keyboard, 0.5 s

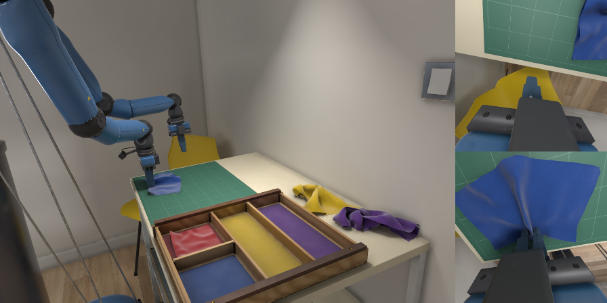R -341 479 1139, 0 100 0, 37 0 -93, 12. L -233 415 1371, 11 99 -8, -91 7 -40, 0. Base. Camera 1286, -2 31 95, 100 7 0

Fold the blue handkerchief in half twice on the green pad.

R> d3 r5 q1 z18
